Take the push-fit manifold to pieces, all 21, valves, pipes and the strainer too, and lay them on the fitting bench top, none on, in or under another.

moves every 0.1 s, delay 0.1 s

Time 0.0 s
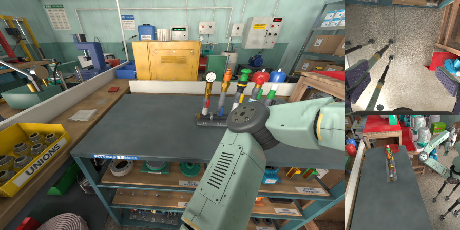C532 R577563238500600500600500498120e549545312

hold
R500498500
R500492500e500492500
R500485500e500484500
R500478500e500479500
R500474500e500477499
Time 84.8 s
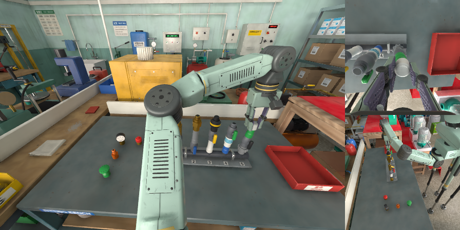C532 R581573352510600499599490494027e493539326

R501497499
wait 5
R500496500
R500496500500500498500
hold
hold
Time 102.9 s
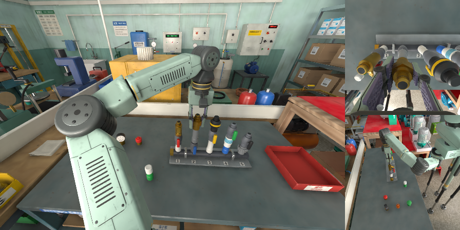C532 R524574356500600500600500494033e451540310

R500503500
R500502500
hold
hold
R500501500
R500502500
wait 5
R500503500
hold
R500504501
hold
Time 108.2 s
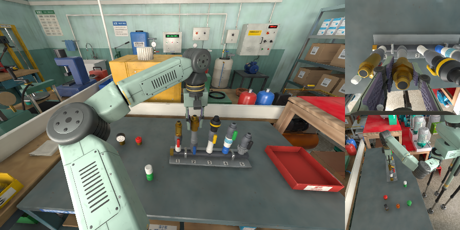C532 R522575356508600500599492493033e446544309

hold
R498500500
R498500500500500499500
R498500500
hold
hold
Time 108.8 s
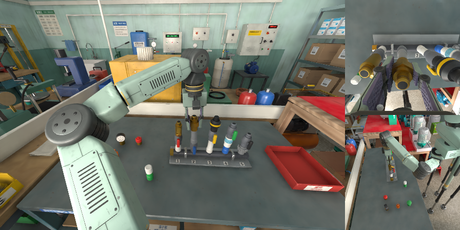C532 R521575356509600500599491493033e445544308

R499500500500500500500
R498500500
hold
R499500500500500500500
hold
hold
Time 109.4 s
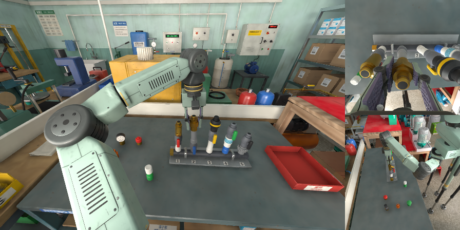C532 R521575356510600500599490493033e444545308

R499499499
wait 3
R499498500
R499497500
hold
hold
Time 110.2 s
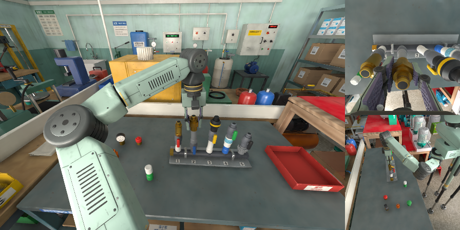C532 R521575356510599500599490493033e444545308

hold
R500496499
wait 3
R500496500
hold
hold
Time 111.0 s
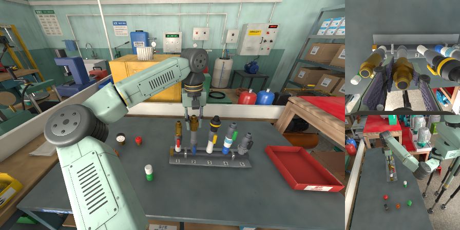C532 R521575356510600500599490494033e444544308

hold
R499495500
hold
hold
R500495499
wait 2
R499494499
R499494500
hold
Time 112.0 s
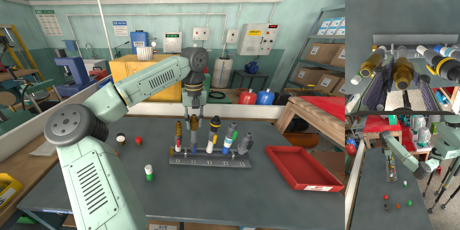C532 R521574356510600500599490493033e445544308

hold
hold
hold
R501501499
R503502499500500501500
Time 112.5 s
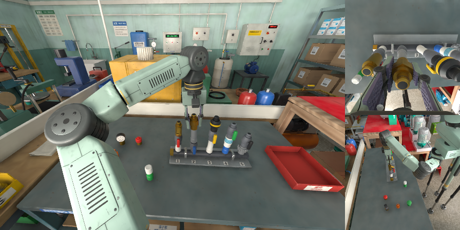C532 R521574356510600500599490493033e445544308

R504502500500500502500
R503501500500500503500
R503501500500500503500
R503501500500500503500
R503501500500500504500
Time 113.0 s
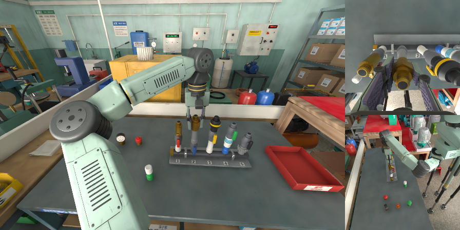C532 R523575356505600500600495493033e447543309

R503502500500500504500
R503503500
R503503500500500502500
hold
hold
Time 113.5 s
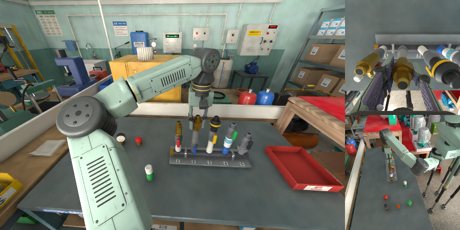C532 R525575356500600500600500493033e451541311

R500503500
hold
R500499500
R501480501e506489497
R502460501
R502465500
R500489500
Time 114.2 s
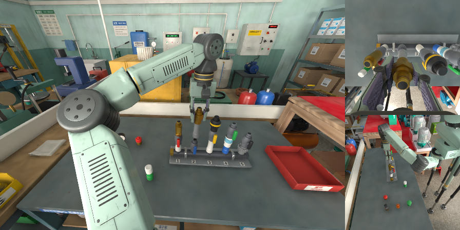C532 R525564356500600500600500493033e454536310

R499500501
hold
hold
hold
R500500499
R500499494
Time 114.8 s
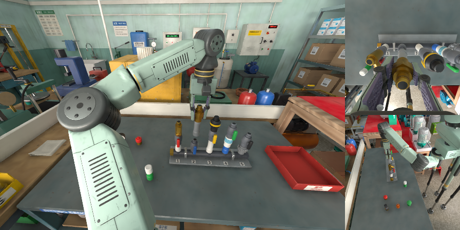C532 R525564356500600500600500493033e454535310

R500498488
R498498482
R497498476
R495499470
R492501465e481498482
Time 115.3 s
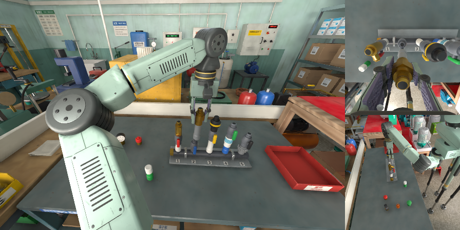C532 R524563349500600501600500493033e451534307

R485507462
R478514463
R472521469
R470527475
R473529480
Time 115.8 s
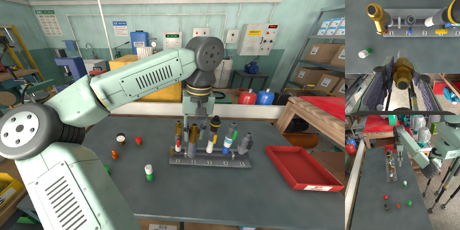C532 R515569330500600501600500493033e436538296

R478529485e477520482
R484530490
R489532493
R493529496
R497523499
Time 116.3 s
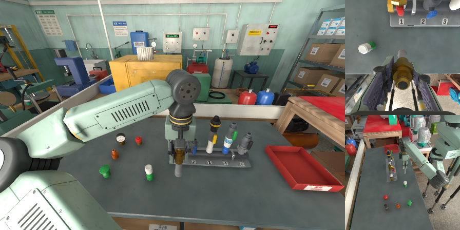C532 R504586322500600500600500493033e424550287

R499518499
R499516499e497506497
R499512500
R500507500
R500503500
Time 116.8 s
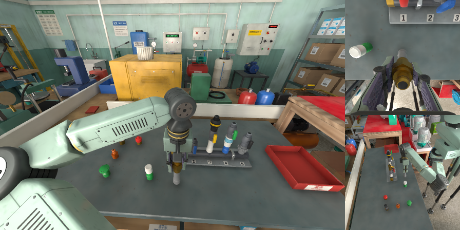C532 R503596322500600500600500493033e422555286

hold
hold
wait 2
R501501500
R501502500
R500502501
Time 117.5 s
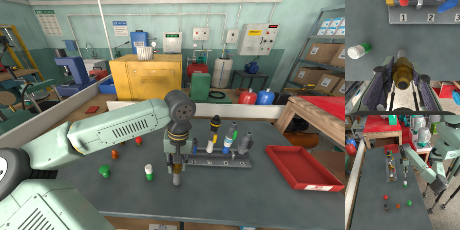C532 R503597322500600500600500493033e422556286

R500502501
R500502500
hold
R500501499
R500502499
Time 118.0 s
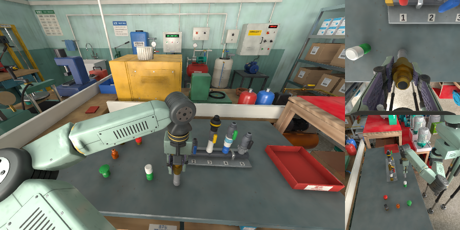C532 R503599322500600500600500493033e422556287

R500502500
R500502500
R500499500
hold
hold
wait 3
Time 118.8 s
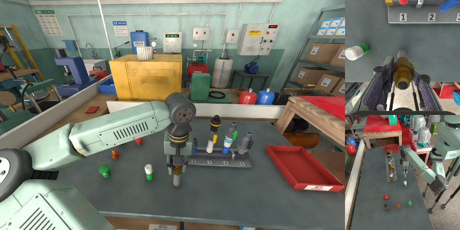C532 R503599322500600500600500493033e422556287

R500500500500500500515
R500501500500500500506
hold
hold
R499500500500500500518
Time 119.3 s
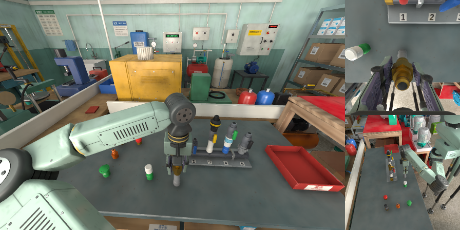C532 R503600322500600500600500493039e422557287

hold
hold
hold
hold
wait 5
R501495499
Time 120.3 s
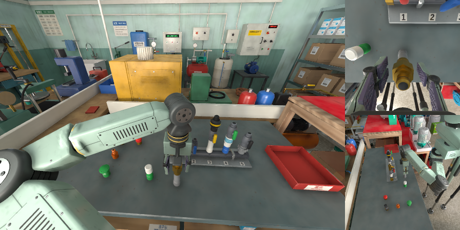C532 R503600322500600500600500493058e422557286

R501488499
R501482500
R501477500
R500470500
R501464501
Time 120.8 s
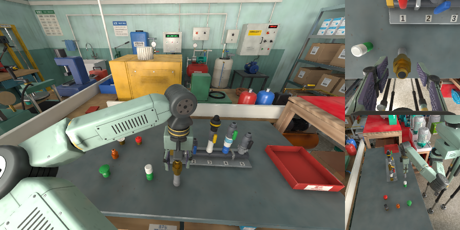C532 R503592321500600500600500493058e423553287

R505459504e512477503
R512459507500500500505
R522463514
R530468520
R534476523500500500497
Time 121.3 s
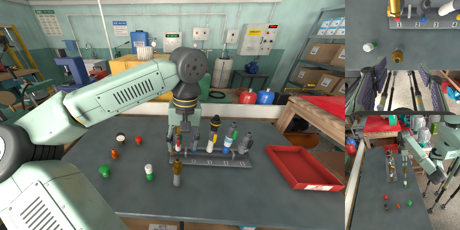C532 R509571325500600500600500494063e431541291

R534482524500500500500e534479522
R534484524
R533486522
R529489521e530500525
R526492523e529505527
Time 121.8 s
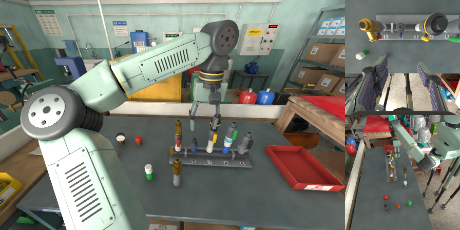C532 R527560337500600499600500494060e449531303

R523496524
R521498523
R519502522
R518508522
R514515517
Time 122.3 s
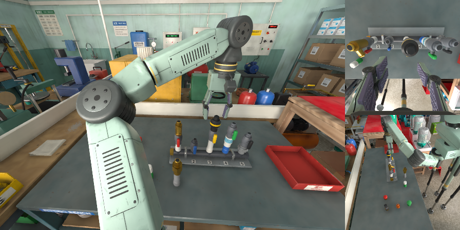C532 R539558349500600499600500494060e464532314

R509520511
R503521505
R500519502
R499517500
R500516499
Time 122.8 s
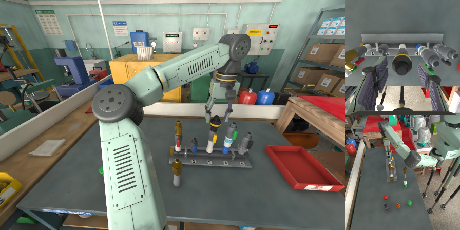C532 R543567355500600500600500494060e466536318

R499513500
R499511500
R499508500
R500505500
R500503500
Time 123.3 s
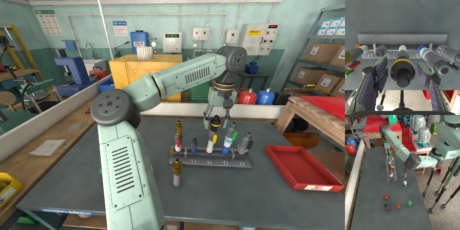C532 R543574355500600500600500494060e464539318

hold
hold
hold
R500500500500500500470
hold
R500500499
